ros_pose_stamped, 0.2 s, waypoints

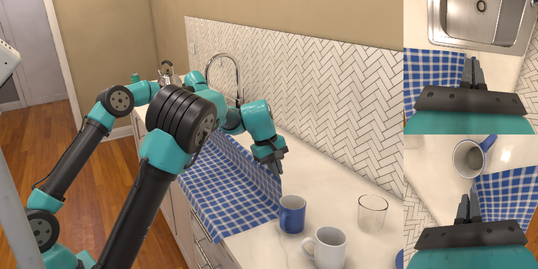R 650 -196 1089, 16 -23 -96, -92 33 -23, 3. L 845 393 1091, 37 37 -85, 91 -35 24, 2. Camera -72 -760 1639, 56 71 -42, 76 -65 -9
right_pose: {position: {x: 0.6504, y: -0.1959, z: 1.0886}, orientation: {x: 0.562, y: -0.815, z: 0.142, w: 0.001}}
right_gripper: {position: 0.0029}
left_pose: {position: {x: 0.8453, y: 0.3931, z: 1.0910}, orientation: {x: -0.775, y: -0.570, z: -0.270, w: 0.043}}
left_gripper: {position: 0.0024}

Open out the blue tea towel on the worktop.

right_pose: {position: {x: 0.6084, y: -0.1820, z: 1.0472}, orientation: {x: 0.568, y: -0.811, z: 0.129, w: 0.049}}
right_gripper: {position: 0.0057}
left_pose: {position: {x: 0.8028, y: 0.4073, z: 1.0491}, orientation: {x: -0.778, y: -0.570, z: -0.247, w: 0.092}}
left_gripper: {position: 0.0000}
